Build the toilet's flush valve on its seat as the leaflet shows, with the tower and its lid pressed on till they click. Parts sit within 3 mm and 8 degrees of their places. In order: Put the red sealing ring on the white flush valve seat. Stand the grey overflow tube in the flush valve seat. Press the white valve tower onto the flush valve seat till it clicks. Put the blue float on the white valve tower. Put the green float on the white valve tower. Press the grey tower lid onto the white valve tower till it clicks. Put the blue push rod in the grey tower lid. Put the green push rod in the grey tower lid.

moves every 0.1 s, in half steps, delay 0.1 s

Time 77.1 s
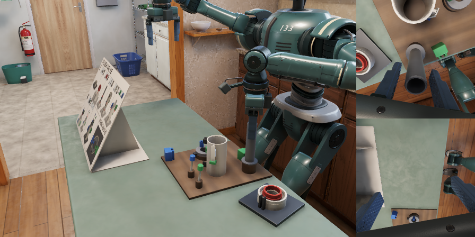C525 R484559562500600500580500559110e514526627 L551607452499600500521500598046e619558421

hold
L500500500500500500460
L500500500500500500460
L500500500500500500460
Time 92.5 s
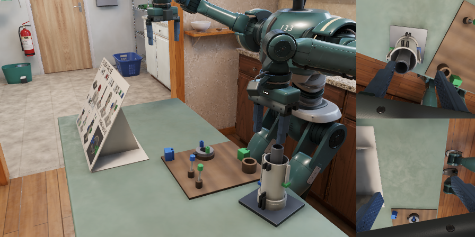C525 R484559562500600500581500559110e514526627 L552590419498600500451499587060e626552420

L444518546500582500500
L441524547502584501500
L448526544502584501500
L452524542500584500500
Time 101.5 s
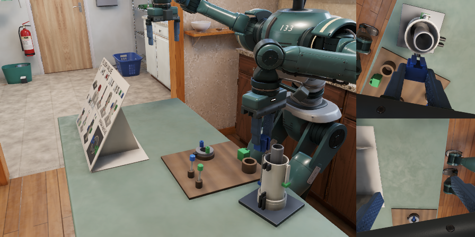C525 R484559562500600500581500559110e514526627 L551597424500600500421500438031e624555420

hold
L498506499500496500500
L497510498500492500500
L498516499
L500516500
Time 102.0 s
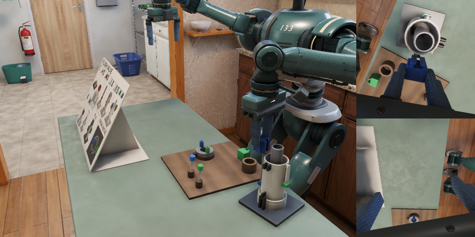C525 R484559562500600500580500559110e514526627 L551598424500600500423500436031e624555420

L500512500
hold
hold
L498502499500500500500
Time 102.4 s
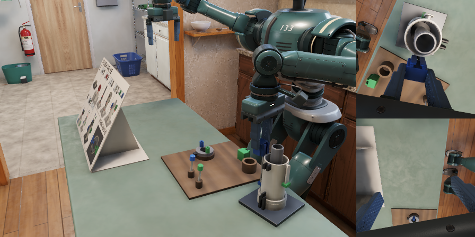C525 R484559562500600500580500559110e514526627 L551600424500600500424500435031e624555420

L498504499
L498518499
L498534499
L499544497
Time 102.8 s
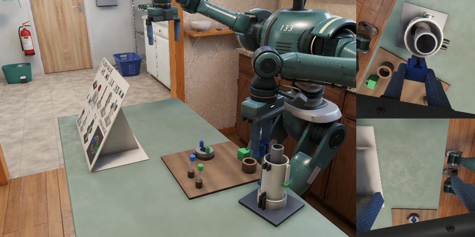C525 R485559562500600500580500559110e514526627 L551602424501600500424500435031e624556420

L501546498
L502548501
L502548501
L499544502
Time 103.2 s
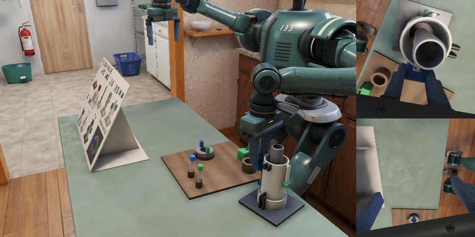C525 R484559562500600500581500559110e514526627 L550612424500600500424500435031e625558420

L500538500
L500528500e500502500
L500520500e500500500
L500510500e500500500
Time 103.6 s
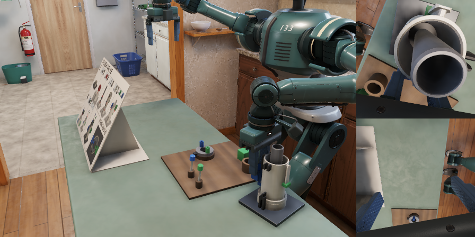C525 R484559562500600500580500559110e514526627 L551619424500600499424500435031e625560420

Le500500500
hold
hold
L500500500500500500514
L500500500500500500513
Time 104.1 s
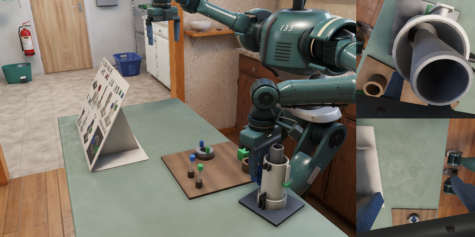C525 R484559562500600500580500559110e514526627 L550620424500600499424500435031e625560420

hold
hold
L500498500
L500482500
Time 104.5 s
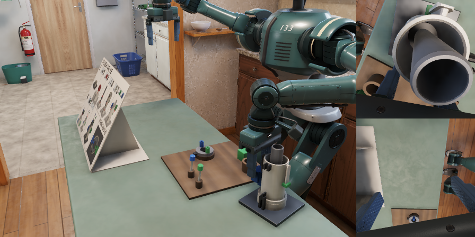C525 R484559562500600500580500559110e514526627 L550620424500600499424500435044e625560420

L499466502
L499462509500506500500
L499470516500516500505
L499482526500536500500
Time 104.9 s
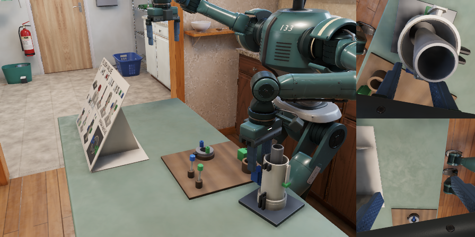C525 R484559562500600500581500559110e514526627 L550615424500600500423500437044e625559420

L498492538500554500500
L498498552502568501497
L499504562502576501500
L497510571500582500500
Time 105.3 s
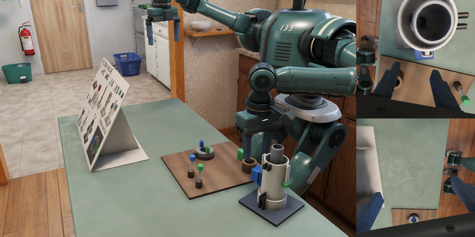C525 R484559562500600500581500559110e514526627 L550612432500600500406500467047e624558420

L497514578500584500500e472502502
L495518584502582501500e466500503
L497520585502582501500
L498522581503582499500
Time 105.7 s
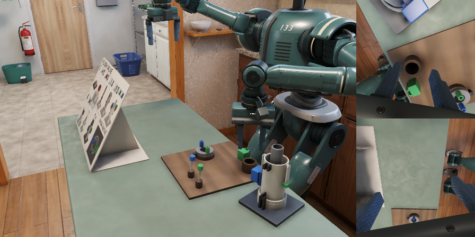C525 R484559562500600500580500559110e514526627 L549615448499600500403500526046e619559421

L497522571503580499500
L498520557502572501500
L499518543500562500500
L500518529500544500500
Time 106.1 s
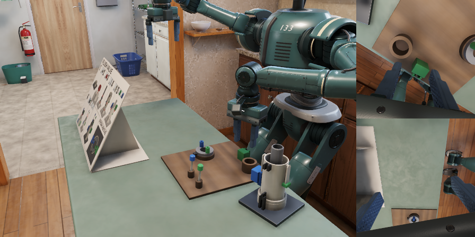C525 R484559562500600500581500559110e514526627 L548619463500600500432499574046e611561422

L500518517502528501500
L500510507502512501500
L501504503
hold
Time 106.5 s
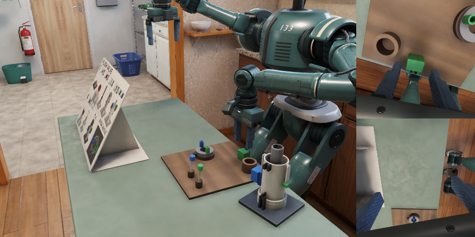C525 R484559562500600500580500559110e514526627 L549623467500600501451499587046e609563423

hold
L502518501
L502536501500498500500
L502544501
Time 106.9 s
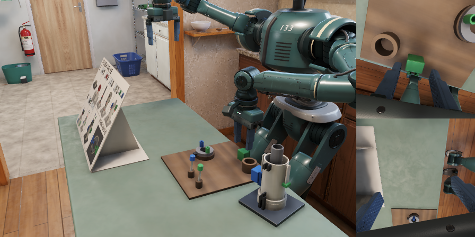C525 R484559562500600500580500559110e514526627 L549625467500600501451499587046e609564423

L502538501
L502524501
hold
hold
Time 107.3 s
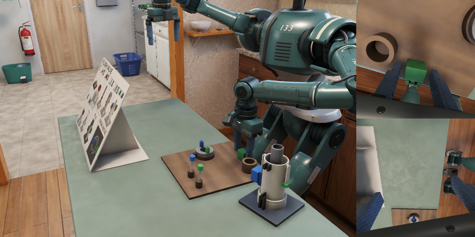C525 R484559562500600500580500559110e514526627 L549632467500600501451499587046e609567423

L500500500500500500460
L500500500500500500460
L500500500500500500460
L500500500500500500463
hold
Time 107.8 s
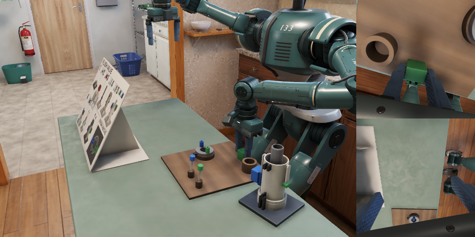C525 R484559562500600500581500559110e514526627 L549632467500600501451499587032e609567423

hold
L500496500
L500482500e498486499
L501466498
L499458497
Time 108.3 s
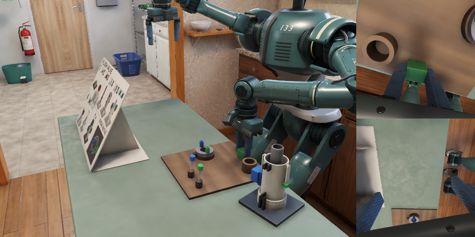C525 R484559562500600500580500559110e514526627 L549630467500600501451499587031e608566423

L500462500
L500476500
hold
hold
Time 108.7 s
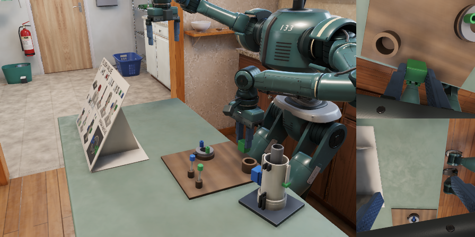C525 R484559562500600500580500559110e514526627 L549623467500600501451499587031e609563422

hold
L500484493500494500500
L504466481500486500500
L511448459498470499500
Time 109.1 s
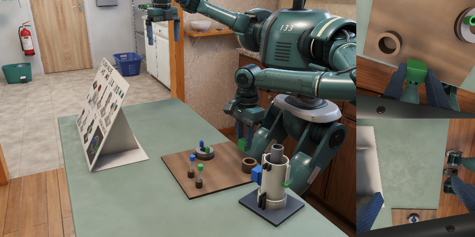C525 R484559562500600500581500559110e514526627 L549621466499600501448499585031e609562422

L517438436498454499500
L521430417500442500500
L523432409501438498500
L525436410499432497500
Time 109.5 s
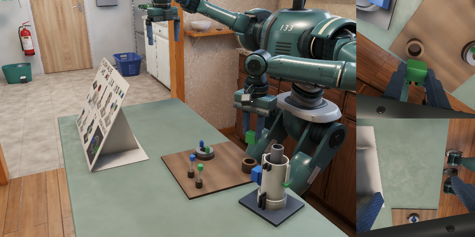C525 R484559562500600500580500559110e514526627 L553607452499600501422499563031e619558421

L524440412498424499500
L522442415498418499500
L522444418499418497500
L522442415499418497500
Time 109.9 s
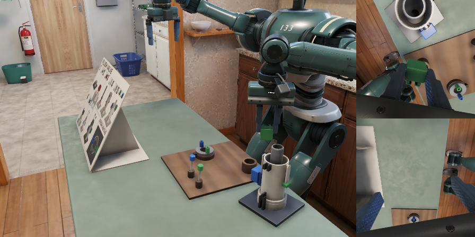C525 R484559562500600500581500559110e514526627 L558595435499600501401499513031e629555420

L523442414498418499500
L522450415498422499500
L521464420498428499500
L519486430500442500500
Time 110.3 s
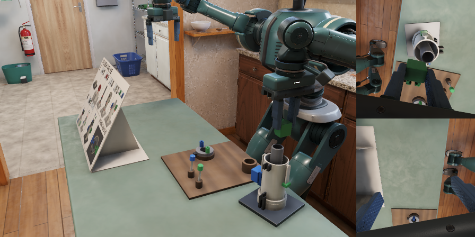C525 R484559562500600500581500559110e514526627 L563584417500600501410500457031e633553421

L515510443499460502500
L511542459497480501500
L508564471498494499500
L505564486
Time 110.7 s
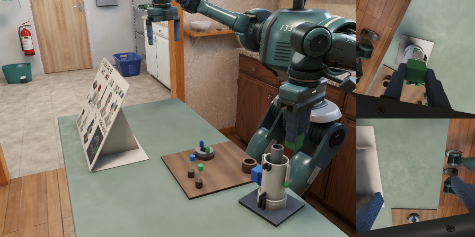C525 R484559562500600500580500559110e514526627 L566588406499600500424500435031e636553421

L502548494
L500524500
L500508500
hold
